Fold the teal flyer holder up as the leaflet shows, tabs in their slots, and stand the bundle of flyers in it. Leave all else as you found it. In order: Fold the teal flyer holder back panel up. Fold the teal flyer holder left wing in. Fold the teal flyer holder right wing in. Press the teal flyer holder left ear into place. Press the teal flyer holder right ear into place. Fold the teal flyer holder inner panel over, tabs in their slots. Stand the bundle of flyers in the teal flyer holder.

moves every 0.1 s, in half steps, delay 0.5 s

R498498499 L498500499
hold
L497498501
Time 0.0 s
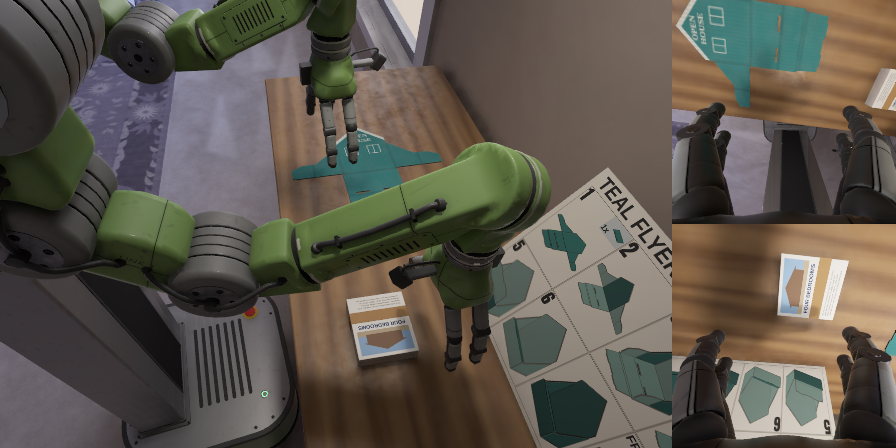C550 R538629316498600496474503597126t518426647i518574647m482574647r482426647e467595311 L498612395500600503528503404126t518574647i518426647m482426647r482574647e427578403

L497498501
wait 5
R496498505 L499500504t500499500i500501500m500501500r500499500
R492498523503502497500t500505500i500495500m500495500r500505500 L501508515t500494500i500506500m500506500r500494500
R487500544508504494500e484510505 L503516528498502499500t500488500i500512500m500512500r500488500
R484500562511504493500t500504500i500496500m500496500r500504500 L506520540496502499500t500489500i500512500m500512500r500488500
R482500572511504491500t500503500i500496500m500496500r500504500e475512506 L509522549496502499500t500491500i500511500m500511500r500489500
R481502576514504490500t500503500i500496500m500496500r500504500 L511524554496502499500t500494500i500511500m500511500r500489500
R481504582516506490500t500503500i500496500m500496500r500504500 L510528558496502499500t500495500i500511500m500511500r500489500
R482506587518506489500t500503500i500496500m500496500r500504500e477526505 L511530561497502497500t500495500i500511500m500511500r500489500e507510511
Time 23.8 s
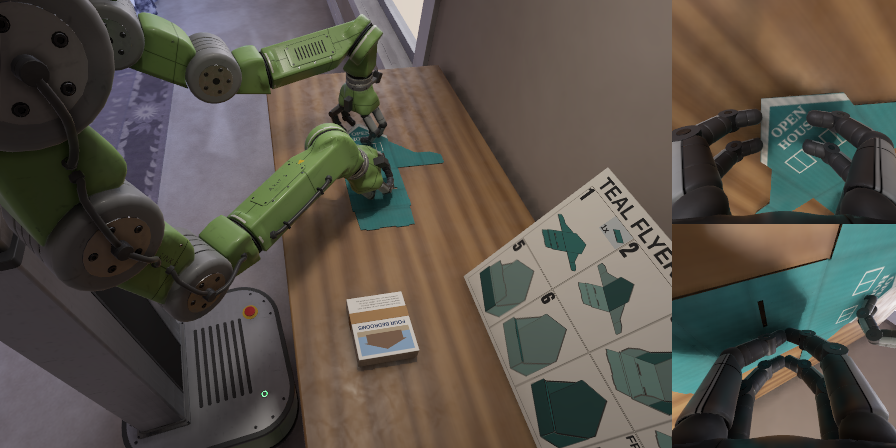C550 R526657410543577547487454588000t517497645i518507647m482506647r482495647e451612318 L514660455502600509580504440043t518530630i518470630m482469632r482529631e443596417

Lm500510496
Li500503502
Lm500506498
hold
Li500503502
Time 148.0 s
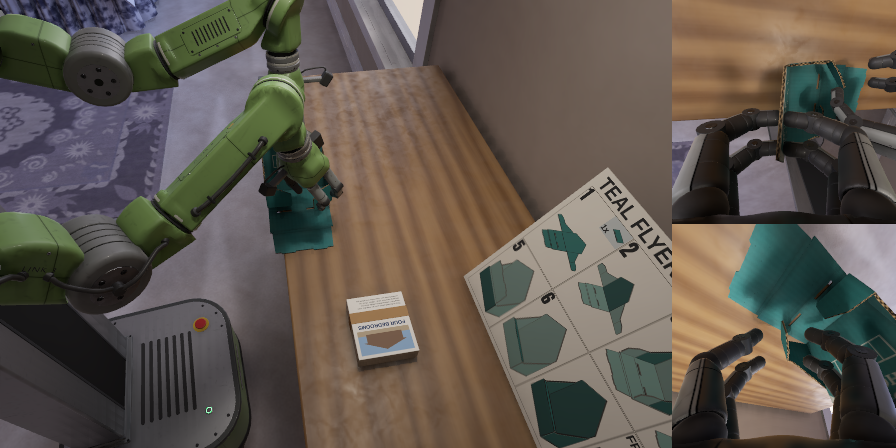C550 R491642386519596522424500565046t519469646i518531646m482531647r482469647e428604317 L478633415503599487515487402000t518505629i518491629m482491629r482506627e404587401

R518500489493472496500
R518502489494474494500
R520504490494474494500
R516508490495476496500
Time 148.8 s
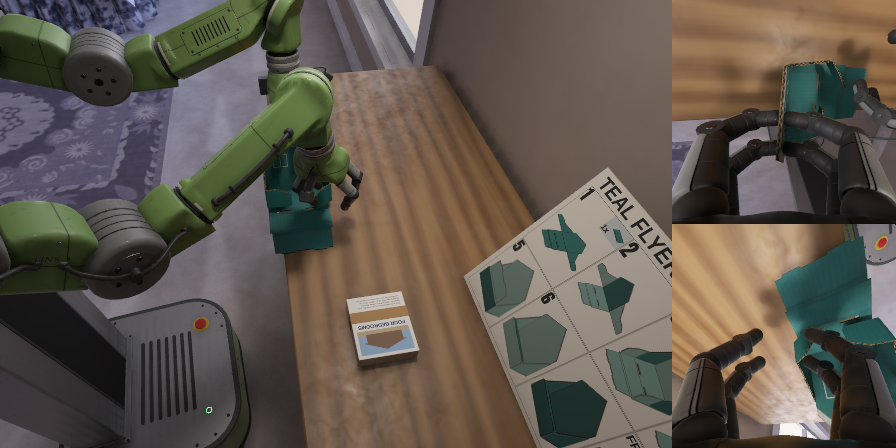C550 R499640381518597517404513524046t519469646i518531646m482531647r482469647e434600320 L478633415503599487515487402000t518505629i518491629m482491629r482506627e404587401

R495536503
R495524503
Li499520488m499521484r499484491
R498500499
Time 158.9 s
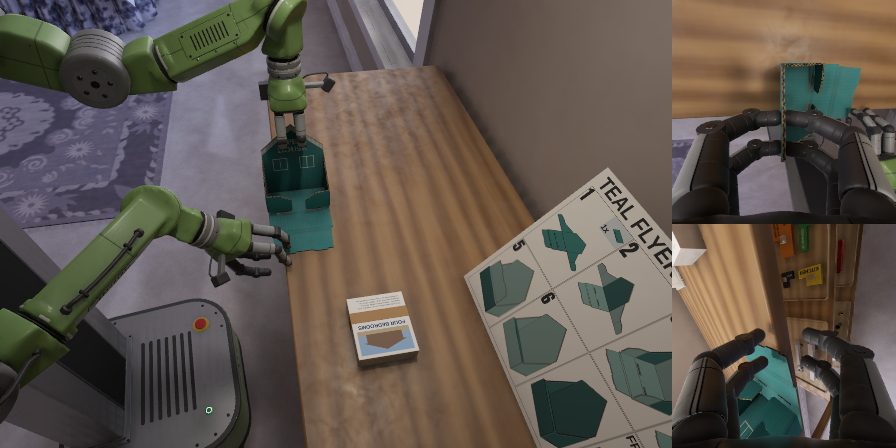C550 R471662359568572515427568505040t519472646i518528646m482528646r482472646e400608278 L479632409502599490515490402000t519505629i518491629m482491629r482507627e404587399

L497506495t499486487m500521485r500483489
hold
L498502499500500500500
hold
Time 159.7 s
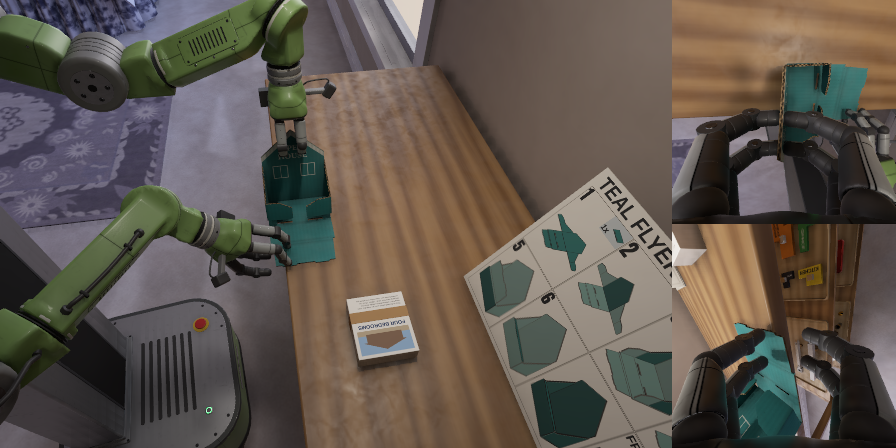C550 R471662359568572515427568505040t519472646i518528646m482528646r482472646e400608278 L479632406502600491515491402000t517506628i518491629m482491629r482506628e404588398

hold
L498510499
hold
L497510497t502486489
L497510495
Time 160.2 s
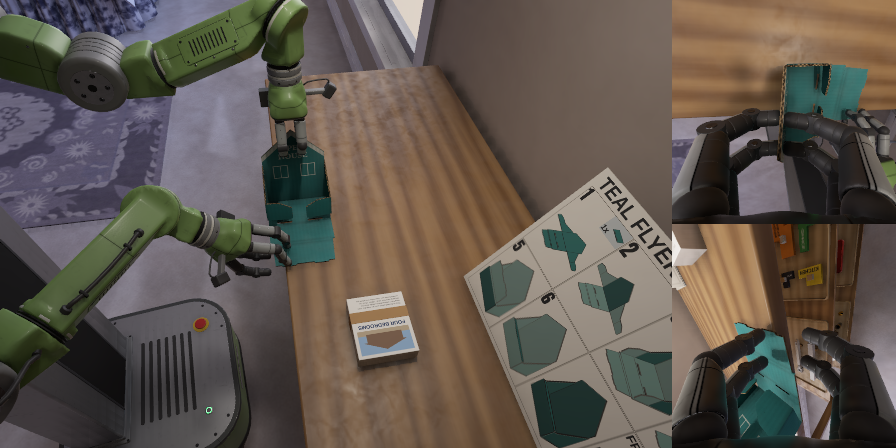C550 R470662359568572515427568505040t519472646i518528646m482528646r482472646e400608278 L479632406502600491515491402000t517506628i518491629m482491629r482506627e404588398

L498510493502500501500
L499510491504500501500
L499508491506500502500
L499510491506500502500
L499510489504500501500
L499510489504500501500
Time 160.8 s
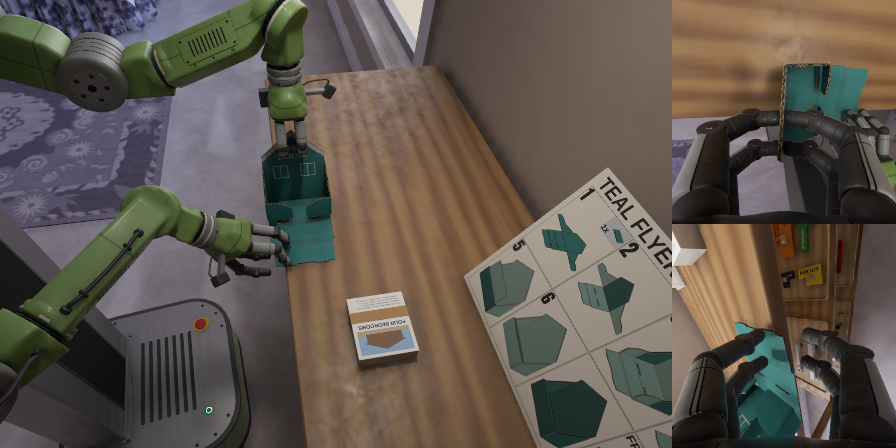C550 R470662359568572515427568505040t519472646i518528646m482528646r482472646e400608279 L479632405503600492515491402000t520506628i518491629m482491629r482506627e404588398

L499510489506500502500
L499510489506500502500
L499510489506500502500t498486489m500521486r500483488
L499510489506500502500
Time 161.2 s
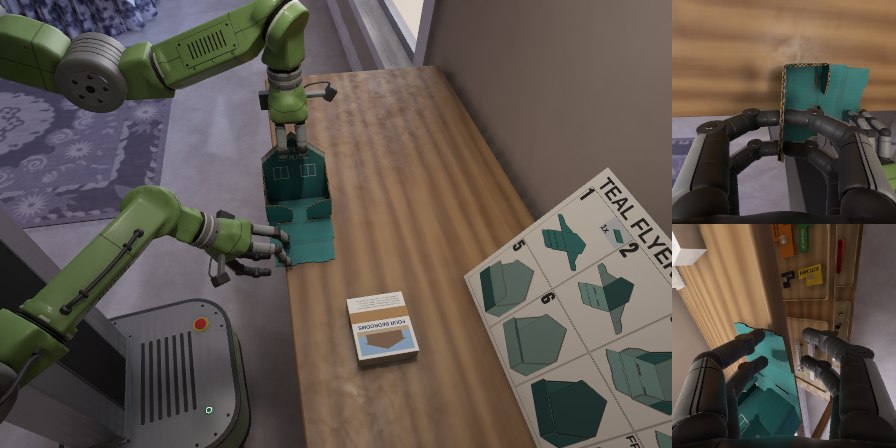C550 R470662359568572515427568505040t519472646i518528646m482528646r482472646e400608279 L480632404502600495515495401000t520506628i518491629m482491629r482506627e404587397

L499510489506500502500
L499510491504500501500
L498510493504500501500
L498512493504500501500
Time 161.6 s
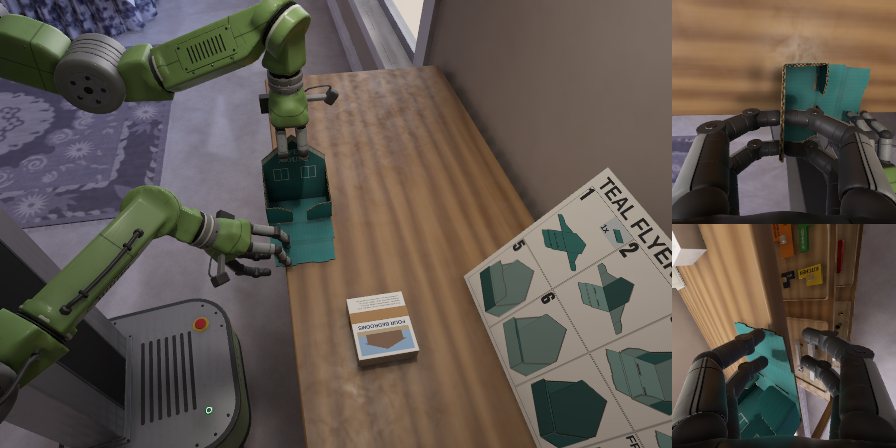C550 R470662359568572515427568505040t519472646i518528646m482528646r482472646e400608278 L480632402501600500515499401000t519506628i518491629m482491629r482506628e404587396

L498510493
L497510495502500501500
L499510496
hold
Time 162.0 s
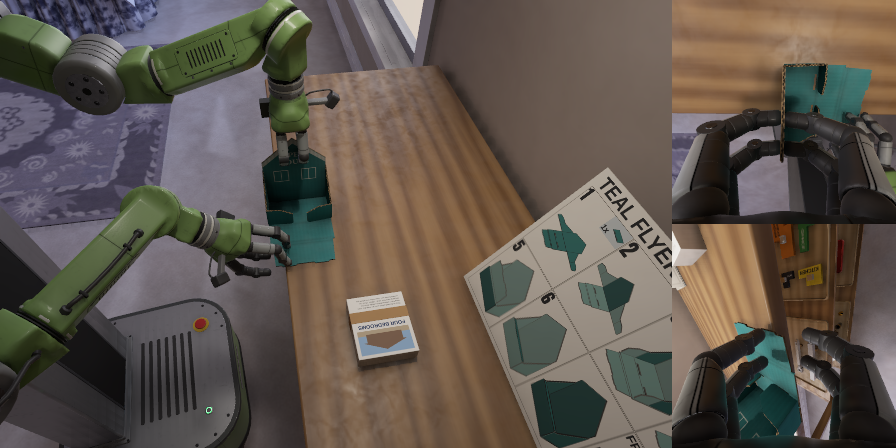C550 R470662359568572515427568505040t519472646i518528646m482528646r482472646e400608278 L480632400501600503515503401000t517506629i518491629m482491629r482506627e405587395

hold
R504500493 L498510499499500502500
R508500484
R511500478
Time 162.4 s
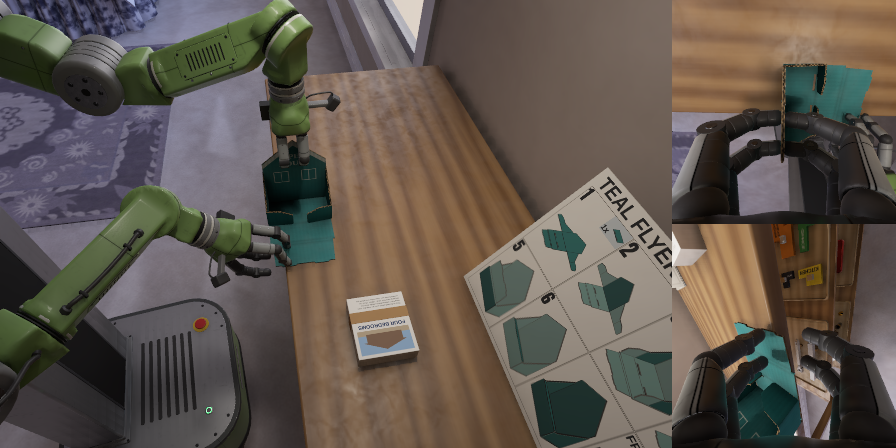C550 R470662359568572515427568505040t519472646i518528646m482528646r482472646e400608278 L480632399500600505515505401000t517506629i518491629m482491629r482506627e405587394

R513500479
R516502482
R518502485
R518500489 Lt502486489r500482487
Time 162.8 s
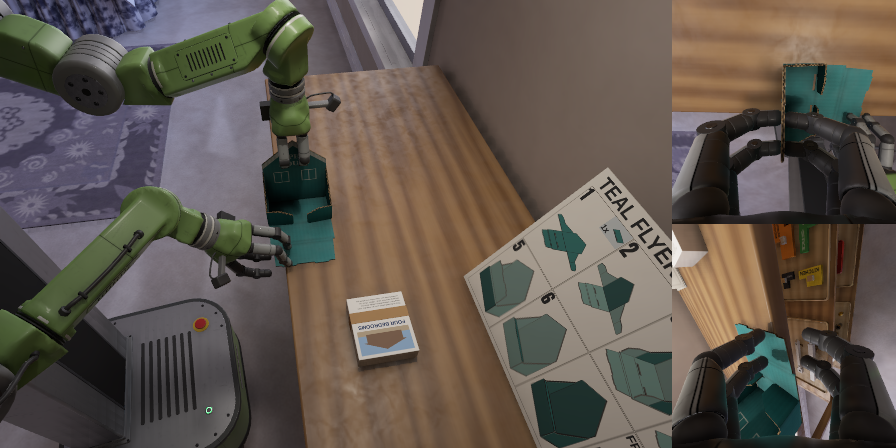C550 R471662357568572515427568505040t519472646i518528646m482528646r482472646e399608278 L480632399500600505515505401000t517506629i518491629m482491629r482506628e405587394

R515500494
R509500497
hold
hold
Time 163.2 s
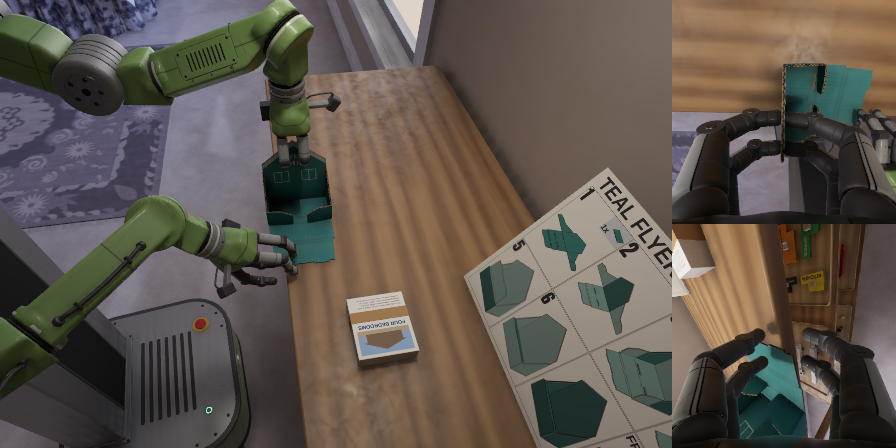C550 R475663353568572515427568504040t519472646i518528646m482528646r482472646e396607277 L480632399500600505515505401000t517506629i518491629m482491629r482506628e405587394

L498510499500500500500
hold
hold
hold
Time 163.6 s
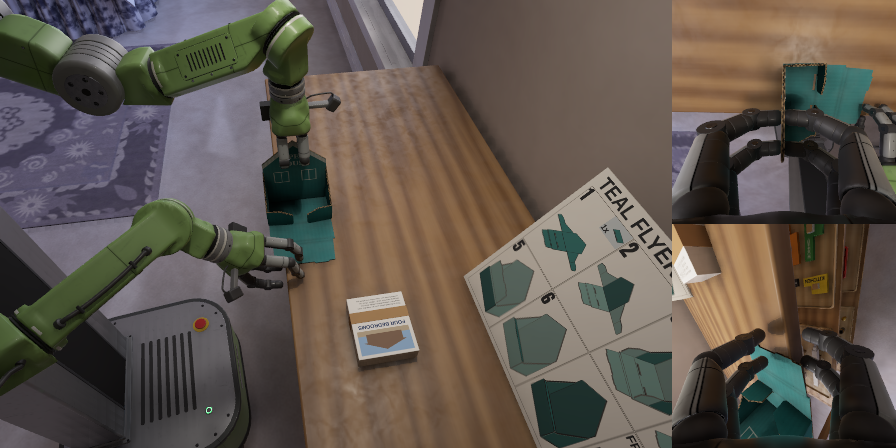C550 R477663352568572515427568505040t519472646i518528646m482528646r482472646e395607278 L480632399500600505515505401000t520506629i518491629m482491629r482506628e405587394

R501500503
Lt499486488m500520487r500482486
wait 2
R501482498504502501500
R499466496510504501500
R499468497514506503500
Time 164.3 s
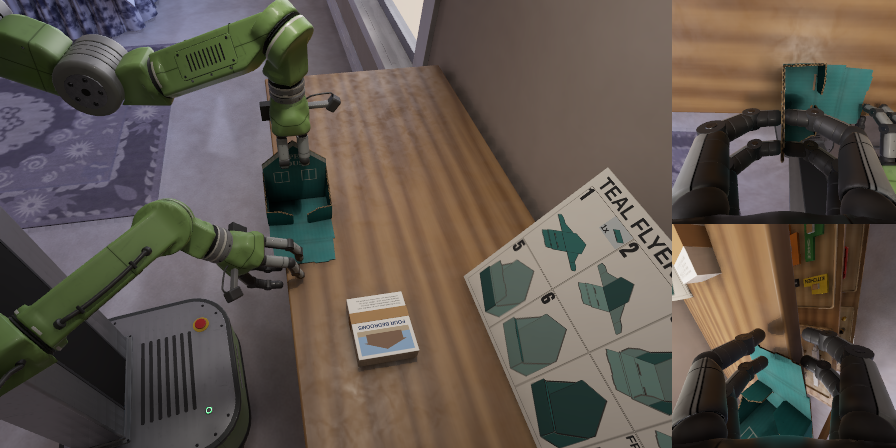C550 R477663352568572515427568505040t519472646i518528646m482528646r482472646e395607278 L480632399500600506515505401000t520506629i518491629m482491629r482506627e405587394

R501476498518506504500
R500480500518508504500
R500482500517512506500m500499500
R500486500519512506500m500498500
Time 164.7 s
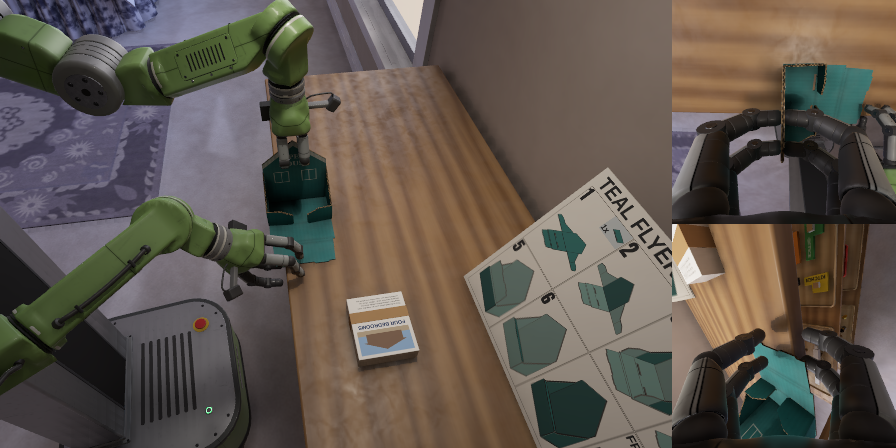C550 R477659352567572516426567508040t519472646i518528646m482528646r482472646e394607277 L480632399500600506515505401000t519506629i518491629m482491629r482506627e405587394

R499488502522512505500
R499488502523512506500
R501488503523514508500m500496499
R501488504523516508500m500495499
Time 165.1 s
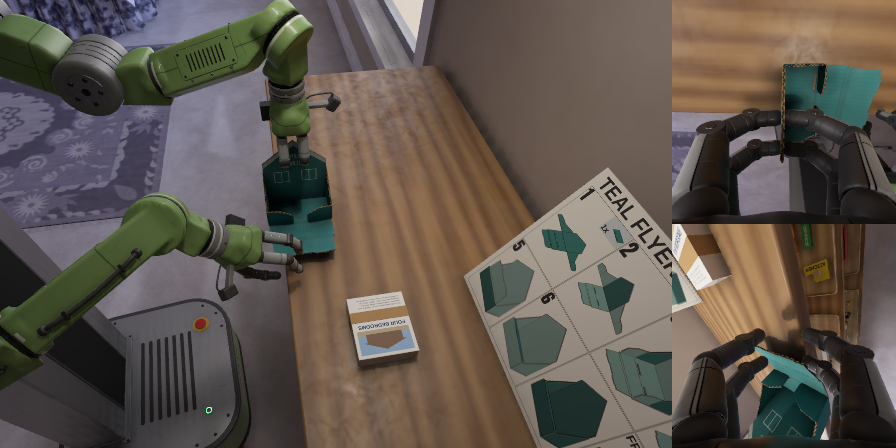C550 R477655352566572521425562521040t519472646i518528646m482530647r482472646e391606276 L480632399500600506515506401000t519506628i518491629m482491629r482506627e405587394

R500490506523516508500
R499492508525514508500m500495499
R497494508525514506500m500495499
R497494508525516506500
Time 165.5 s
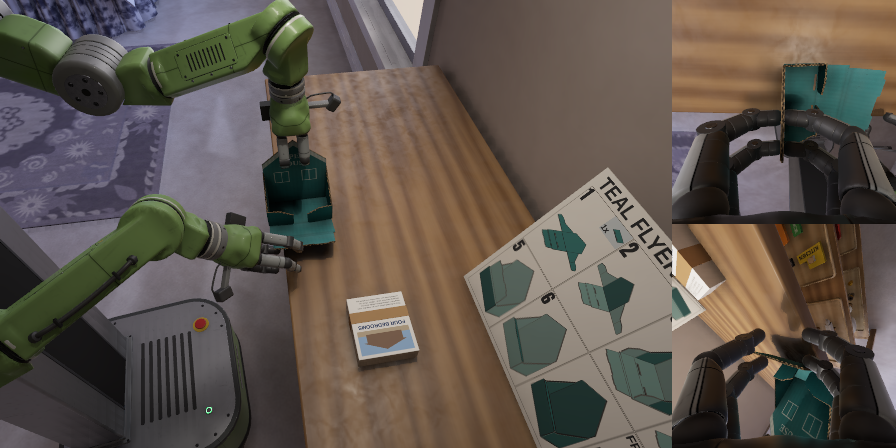C550 R477652352565571527425554538040t519472646i518528646m482531647r482472646e389605275 L481632399500600506515506401000t519505628i518491629m482491629r482507627e405587394

R499492510525516508500
R501492511524516510500m500496500
R500494513525516508500 L496512499t499486489i501520487m501520488r501481485
R499496515525516508500
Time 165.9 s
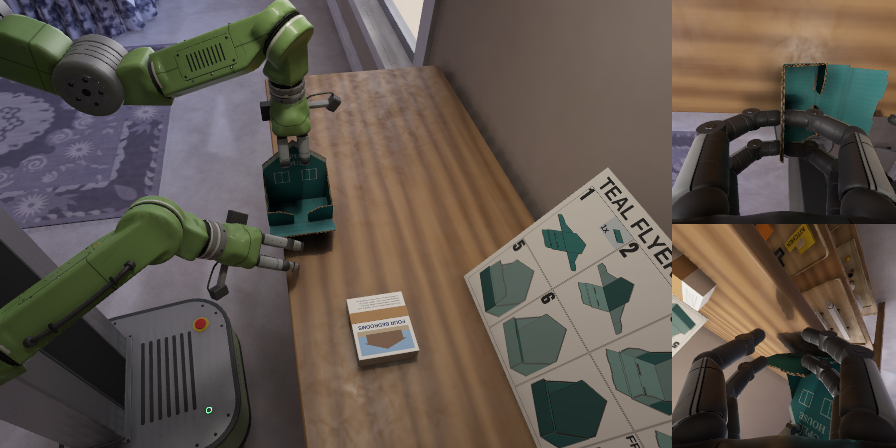C550 R476650354564570532428541555040t519472646i518528646m482529646r482472646e387604275 L481632399500600506516505401000t519505628i518491629m482492629r482507627e405587394

R501496515525514508500m500499500
R503496516525514508500
R501496517522514509500m500501500
R500496519520514509500m500502500
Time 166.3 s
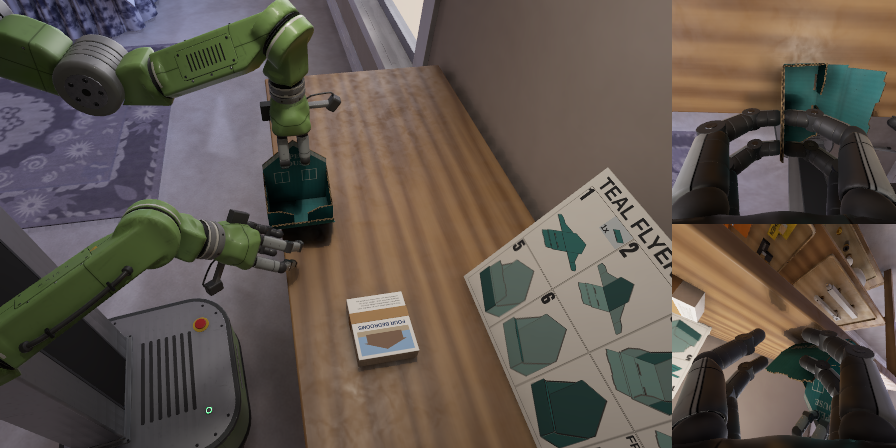C550 R476649356564567537433525570040t519472646i518528646m482526646r482472646e386604274 L481632399500600506516505401000t519505628i518491629m482491629r482507627e405587394

R502496520520512509500m500503501
R503498522520510509500m500504501
R503498524518510510500m500504501
R503498524516508509500m500504500
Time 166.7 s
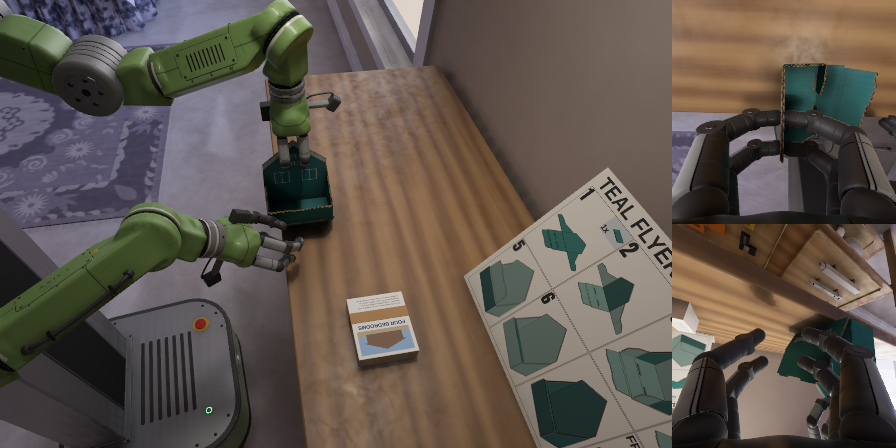C550 R476648360564564542440507580040t519472646i518528646m482524646r482472646e386605274 L481632399501600506516506401000t519505629i518491629m482491629r482506627e405587394

R505496523515508507500m500504500
R504498520515506507500m500504500
R503498518511504506500
R503498511505504504500
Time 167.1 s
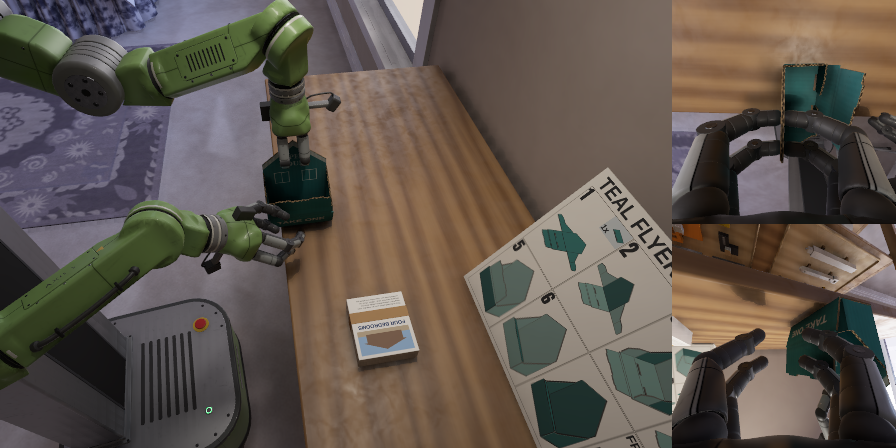C550 R477647365564562546447491585040t519472646i518528646m482526647r482472646e389606275 L481632399501600506516506401000t519505629i518491629m482491629r482506627e405587394

hold
R499500502500500500500
hold
Ri500501501
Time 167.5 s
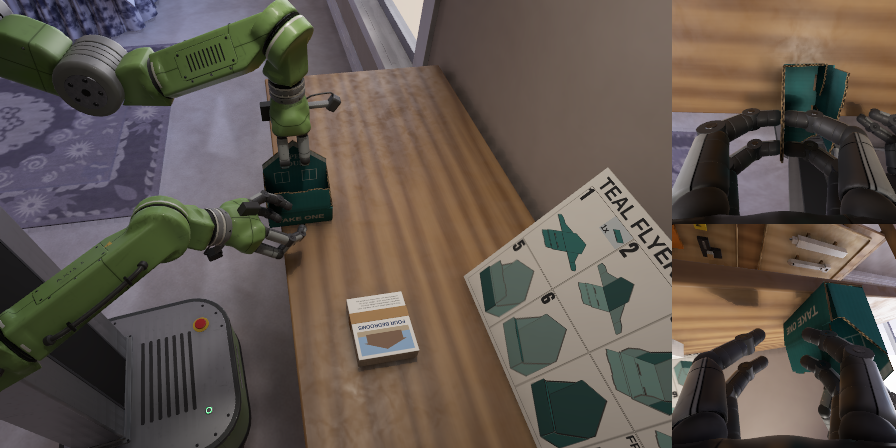C550 R478646369563560549452480585040t519472646i518528646m482528647r482472646e390607277 L481632399501600506515506401000t518505629i518491629m482491629r482506627e405587394

R501496504502502501500 Li501520487m501520488r501481484
R502492507504502501500
R503488509505502504500m500500501
R503488511507504504500i500502500m500499500
R502490513507504504500i500503500 Li501520487m501520488r501481484
R502492513507504504500 Li501520487m501520488r501481484
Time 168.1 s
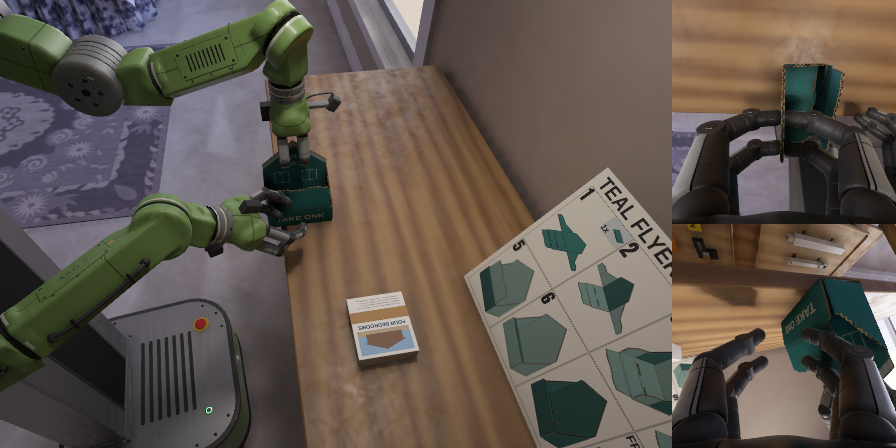C550 R478646370563560549453478586039t519472646i518527647m482529647r482472646e391607277 L481632399501600506515506401000t518505629i518491629m482491629r482506627e405587394

R504492514509504505500i500504501 Li501520487m501520488r501481484
R503492516509506505500i500505501 Li501520487m501520488r501481484
R501494515509506505500i500506501 Li501520487m501520488r501481484
R501498515509506505500 Li501520487m501520488r501481484
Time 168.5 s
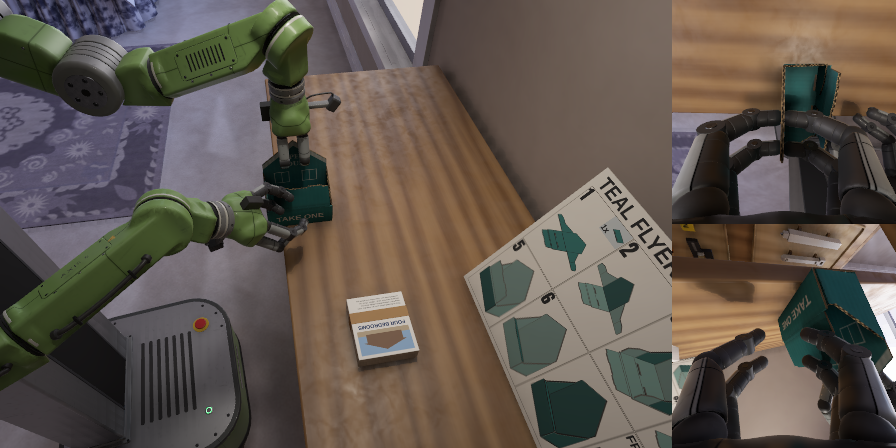C550 R478644372562560551456473586038t519472646i518526647m482529647r482472646e392607278 L481632399501600506515506401000t518505629i518491629m482491629r482506627e405587394

R501502517508506507500i500507501 Li501520487m501520488r501481484
R501504517508506507500i500509501 Li501520487m501520488r501481484
R502508520509508505500i500512502 Li501520487m501520488r501481484
R502512520506508506500i500514503 Li501520487m501520488r501481484
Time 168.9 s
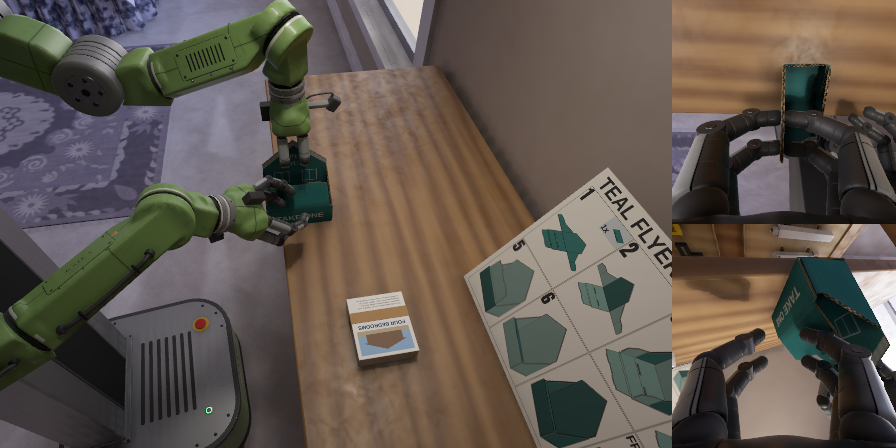C550 R479642374562559552460466585037t519472646i518525647m482529647r482472646e393608279 L481632399501600506515506401000t518505629i518491629m482491629r482506627e405587394

R501518522504506508500i500515503 Li501520487m501520489r501481484
R503522522499504508500i500516503 Li501520487m501520489r501481484
R504526520495502509500i500515503 Li501520487m501520489r501481484
R506526515493502508500i500510502 Li501520487m501520489r501481484
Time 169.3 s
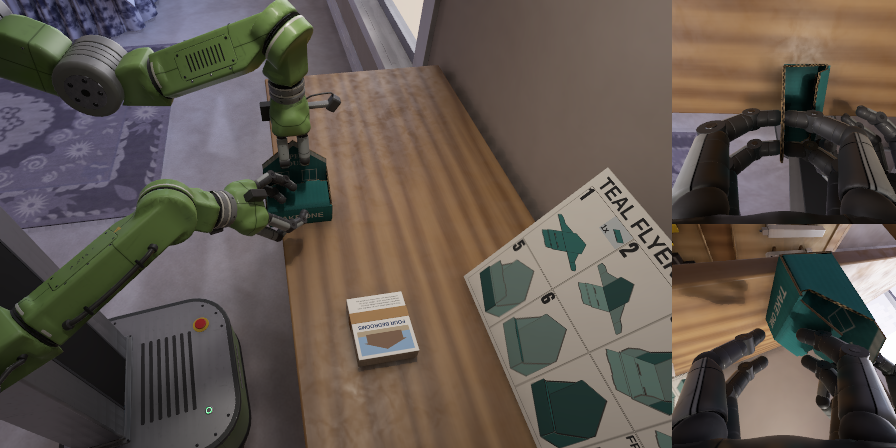C550 R478642377561558553465459584033t519472646i518521645m482529647r482472646e395609280 L481632399501600506515506401000t518505629i518491629m482491629r482506627e405587394

R506522508492500506500i500505501 Li501520487m501520489r501481484
R505514504491498503500i500500501 Li501520487m501520489r501481484
R504512501491498503500i500496500 Li501520487m501520489r501481484
R504508501491500503500i500493500 Li501520487m501520489r501481484
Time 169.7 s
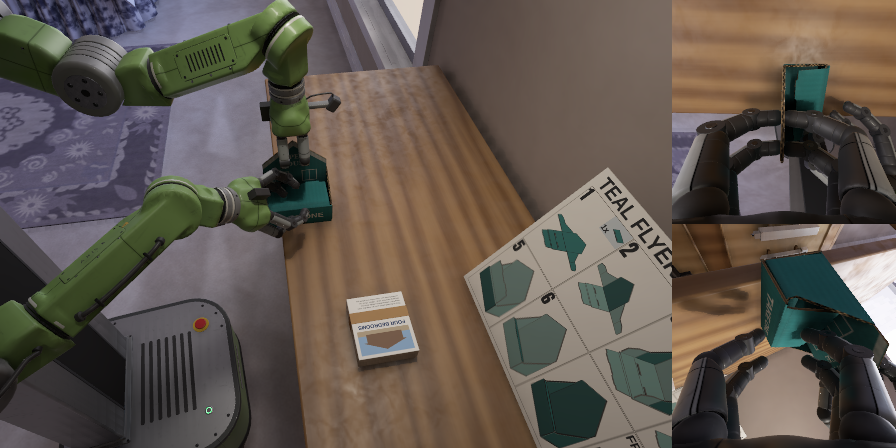C550 R479645381560561552471456585044t519472646i518532647m482529647r482472646e399610284 L481632399501600506515506401000t518505629i518491629m482491629r482506627e405587394

R504506501493500502500i500491499 Li501520487m501520489r501481484
R504506501493500502500i500489499 Li501520487m501519489r501481484
R502504501i500489498 Li501520487m501519489r501481484
Ri500490498 Li501520487m501519489r501481484
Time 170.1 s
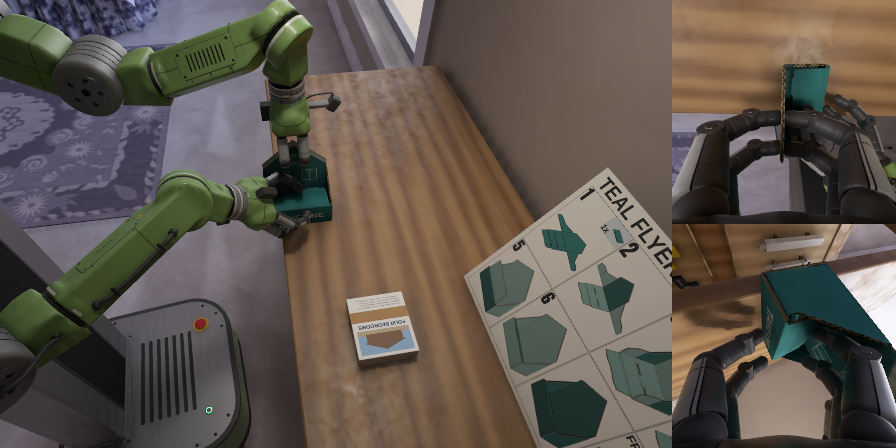C550 R480649383557566549472460587051t519472646i518539648m482529647r482472646e401611287 L481632399501600506515506401000t518505629i518491629m482491629r482506627e405587394

Ri500491498 Li501520487m501519489r501481484
Ri500491498 Li501520487m501519489r501481483
Rt500502500i500496499m500498500r500502500 Li501520487m501519489r501481483
R501500503498498499500i500495499m500496499r500503499 Li501520487m501519489r501481483
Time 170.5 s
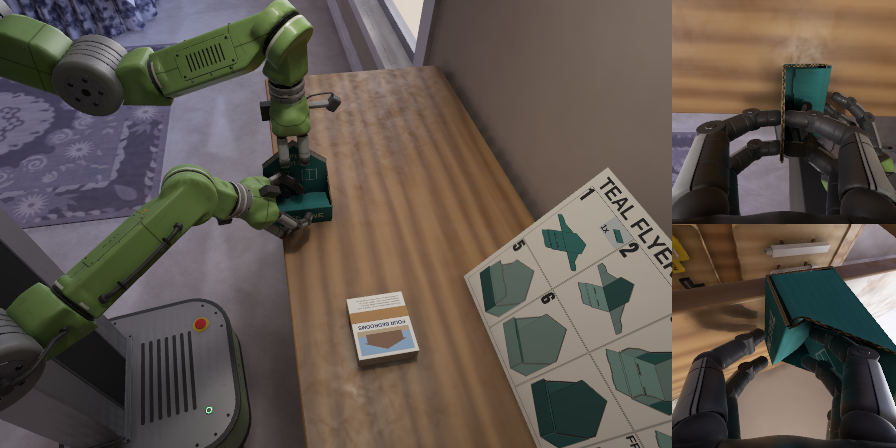C550 R480651383556569546472463589046t519472646i518534648m482529647r482472646e402611289 L481632399501600506515506401000t518505629i518491629m482491629r482506627e405587394

R502498507496496499500t500506499i500490498m500491498r500509498 Li501520487m501519489r501481483
R501498509497496497500i500491498 Li501520487m501519489r501481483
R503498509497496497500 Li501520487m501519489r501481483
R503498509496494499500t500505499i500491499m500495499r500506499 Li501520487m502519489r501481483
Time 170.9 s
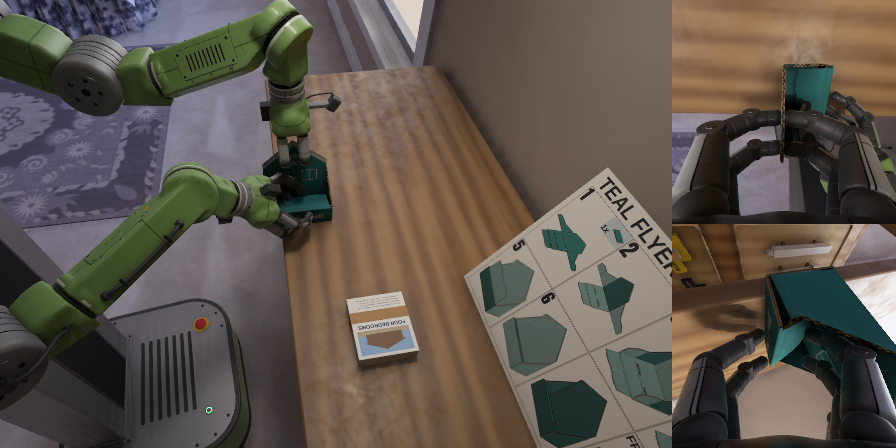C550 R480651383556569546472464589042t519472646i518530647m482529647r482472646e402611289 L481632399501600506515505401000t518505629i518491629m482491629r482506627e405587394

R504498508494494498500t500506499 Li501520487m502519489r501481483
R504500506494496498500i500493499 Li501520487m502519489r501481483
R504500506494498498500 Li501520487m502519489r501481483
R504504506494500500500 Li502520487m502519489r501481483
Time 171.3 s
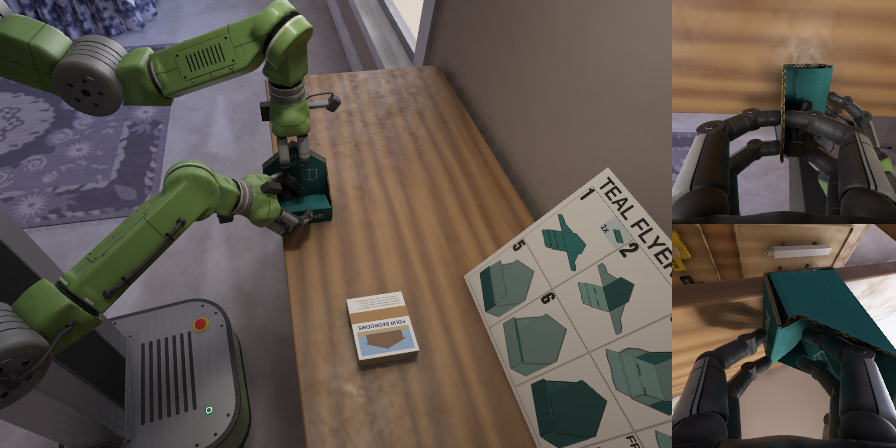C550 R481650384555570546470466589035t519476646i518527646m482521645r482478645e403611290 L481632399501600506515506401000t518505629i518491629m482491629r482506627e405587394

R504506506494498500500t499504499 Li502520487m502519489r501481483
R503510505494498500500 Li502520487m502519489r501481483
R503512505t500502500i500496499m500501501r500502500 Li502520487m502519489r501481483
R503510505497498501500t500499500i500498499m500503501r500500501 Li502520487m502519489r501481483
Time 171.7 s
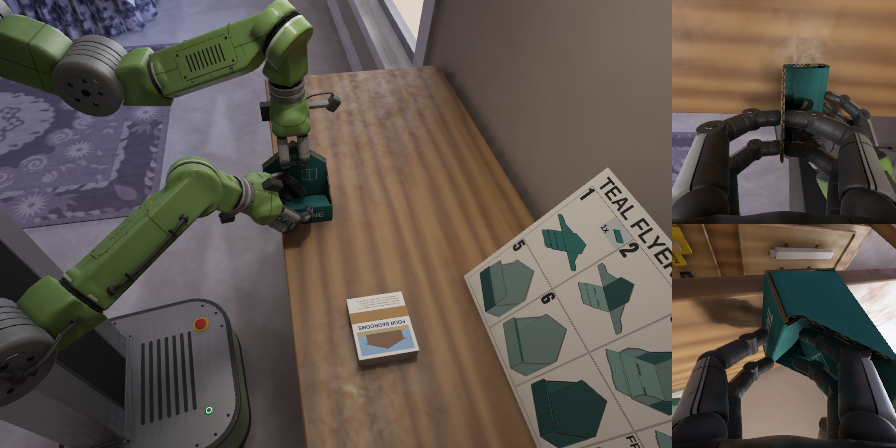C550 R481651385554571544467470589031t519477646i518525646m482517644r482480645e404611292 L481632399501600506515506401000t518505629i518491629m482491629r482506627e405587394

R501510504i500499500m500504501r500498501 Li502520487m502519489r501481483
Rt500498500i500500501m500504501r500497502 Li502520487m502519490r501481483
Ri500501501r500497502 Li502520487m502519490r501481483
Rt500501500i500498500m500499500r500500502 Li502520487m502519490r501481483
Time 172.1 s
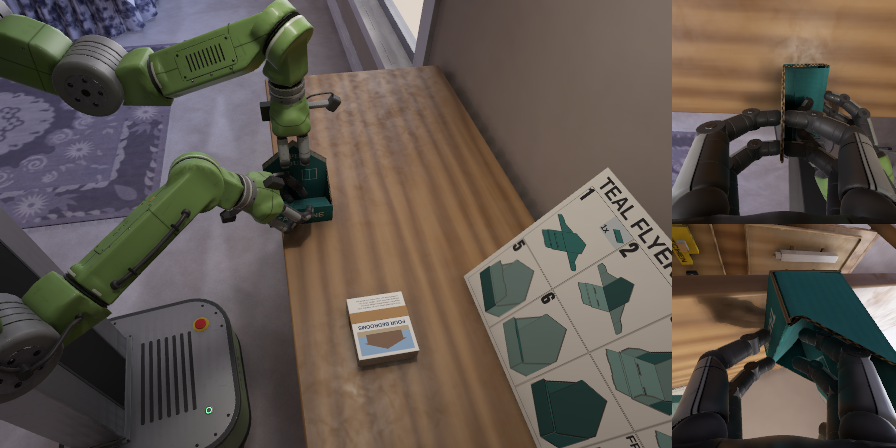C550 R481651385555573541467474591029t518479645i518524646m482517644r482481644e405611293 L481632399501600506516506401000t518505629i518491629m482491629r482506627e405587394

R501506503497500501500t500504499i500493498m500495498r500506499 Li502520487m502519490r501481483
R499504502497502501500t500505499i500492498m500494498r500508498 Lt499487490i502520487m502519490r501481483
R499504502497502501500t500505499i500491497m500495498r500509497 Li502520487m502519490r501481483
R500504500495500503500t500505499i500490497m500496499r500510497 Li502520487m502519490r501481483
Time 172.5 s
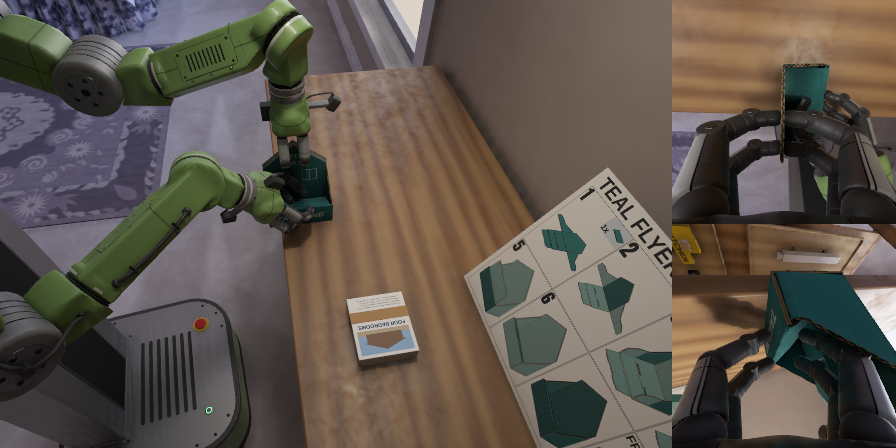C550 R481652385554573541466474591032t518477646i518525646m482521646r482480644e405611293 L481632399501600506516506401000t518505629i518491629m482491629r482506627e405587394

R499504502495500503500t500505499i500489497m500496499r500510497 Li502520487m502519490r501481483
R499504502495502503500t500505498i500487497m500495499r500511497 Li502520487m502519490r501481483
R497506501495502503500t500506498i500486496m500495499r500511497 Li502520487m502519490r501481483
R499508502495500503500t500506498i500486496m500495498r500512496 Li501520487m502519490r501481483
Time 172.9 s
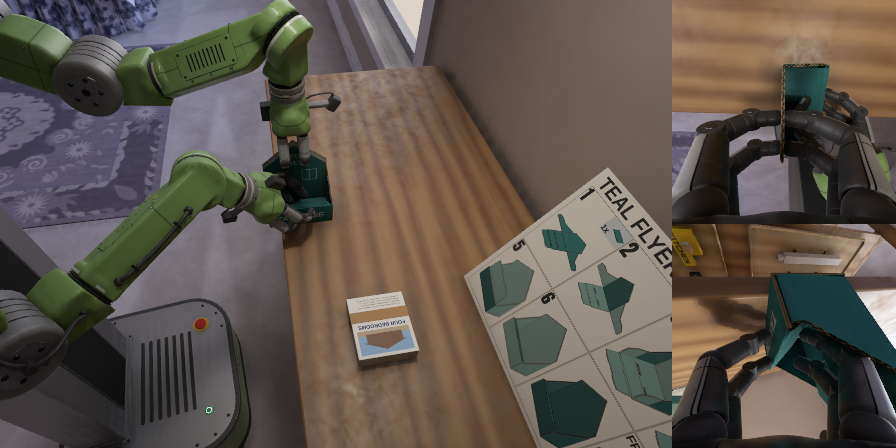C550 R482652385554574540467475591030t518478645i518524646m482517644r482478646e406611294 L481632399501600506516506401000t518506629i518491629m482491629r482506627e405587394

R499510502495500503500t500506498i500485495m500496498r500513496 Li501520487m501519490r501481483
R499510502495500503500t500507498i500484495m500496498r500514496 Li501520487m501519490r501481483
Ri500483494m500496499r500514496 Li501520487m501519490r501481483
Rt500507497i500482493m500496498r500515495 Li501520487m501519490r501481483
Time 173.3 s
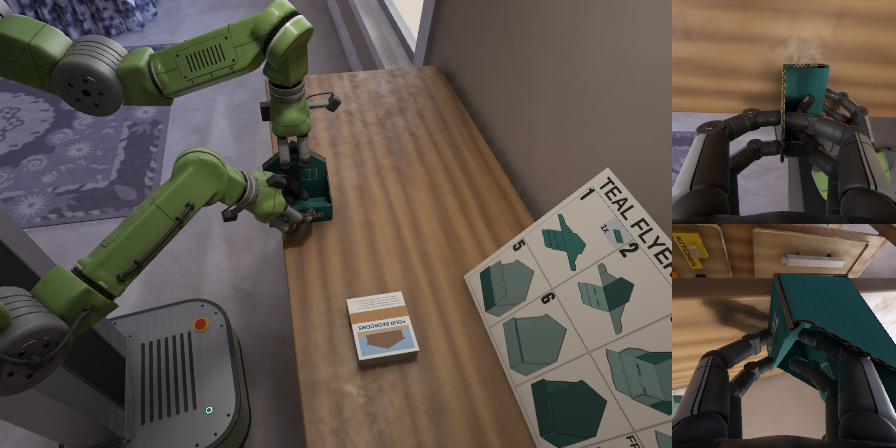C550 R482653385553576536469478592026t518481645i518523646m482512643r482481645e407611296 L481632399501600506516506401000t517506629i518491629m482491629r482506627e405587394

R497508503m500498499r500514495 Lt501486489i501520487m501519490r501481483
Rt500503499i500488496m500502501r500510497
Rt501501500i500491497m500504502r500507498
Ri500494502m500509502
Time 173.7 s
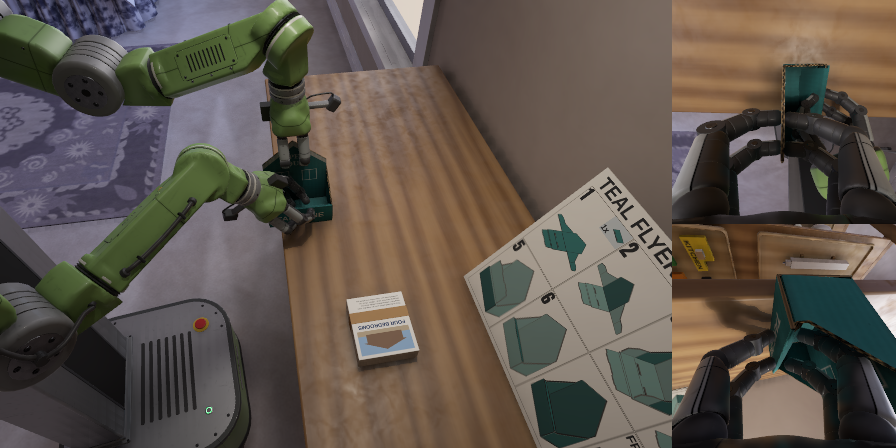C550 R482654384553578534470480593021t518484644i518521645m482507641r482483644e407611297 L481632399501600506516506401000t517506629i518491629m482491629r482506627e405587394

Rm500507500
Rt500502499m500507500
Rm500508500
Rt500503499m500508501
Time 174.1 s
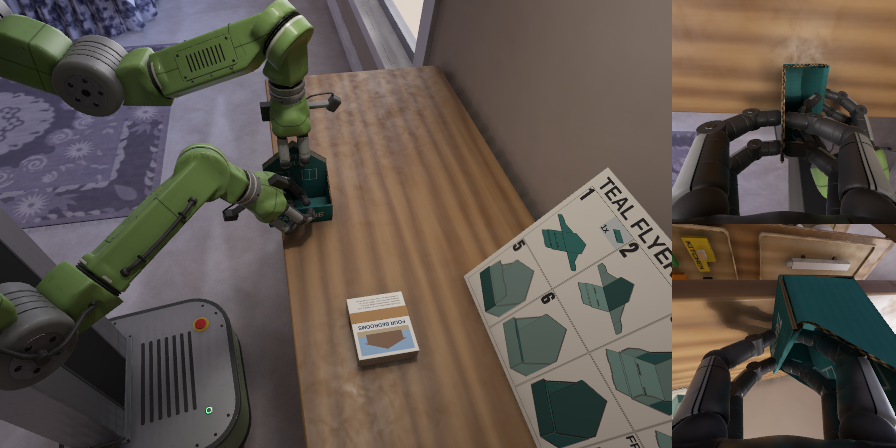C550 R482654384553578533470480593019t518485644i518519645m482506641r482484644e407611297 L481632399501600506516506401000t517506629i518491629m482491629r482506627e405587394

Ri500493498
Rr500508498
hold
hold
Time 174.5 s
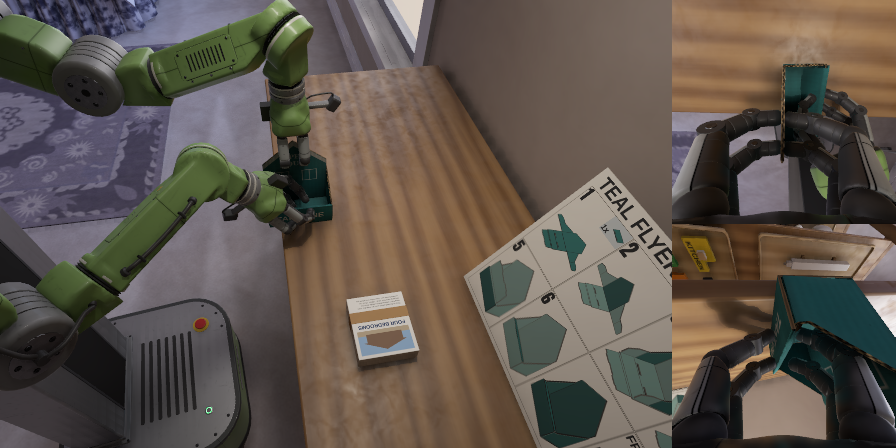C550 R482654384553578534470480593020t519483644i518520648m482514641r482483644e407611297 L481632399501600506516506401000t517506629i518491629m482491629r482506627e405587394

hold
R500504500498500499500
R503500499497500495500
R503496499494496492500
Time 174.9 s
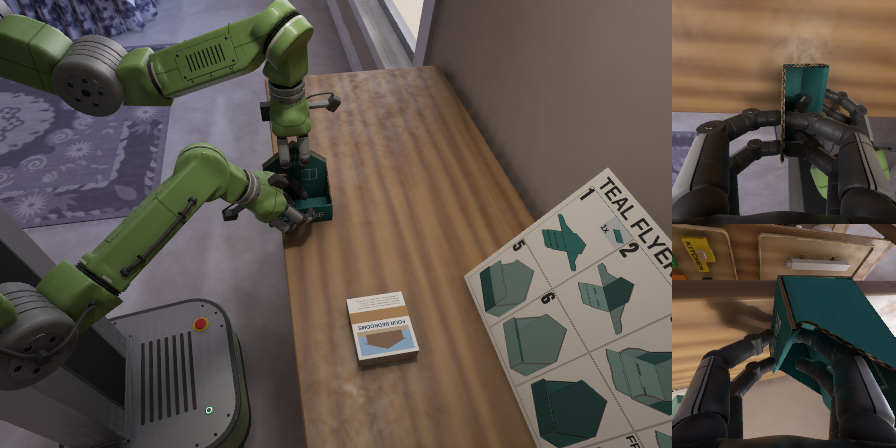C550 R482654384553578534470480593020t519483644i518519647m482521642r482483644e407611297 L481632399501600506516506401000t517506629i518491629m482491629r482506627e405587394

R504490499492492487500i500492498
R506488502489492484500t500501500i500491498r500507498
R505488504487490483500t500501500r500506498
R502494507485490482500
R501500509486490485500
R502504507490492492500
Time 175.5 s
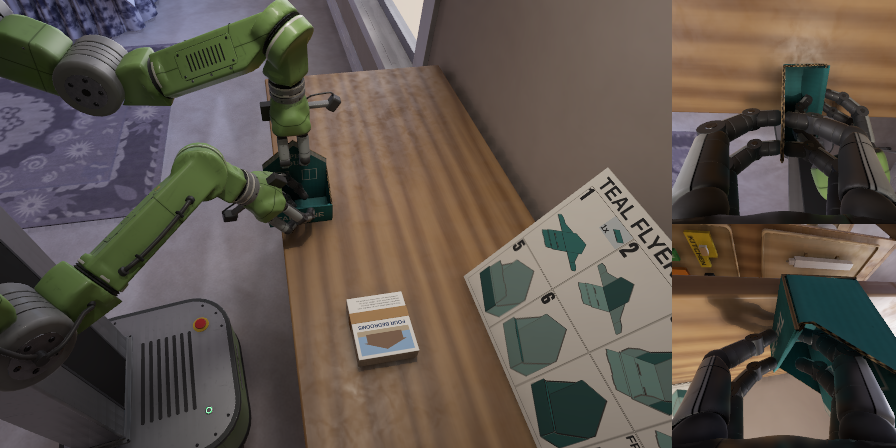C550 R482653384556576532467485593020t519485644i518521648m482521642r482484644e407611296 L481632399501600506516506401000t517506629i518491629m482491629r482506627e405587394

R501506503
R500510500i500493498
R500512500
Rt500503499
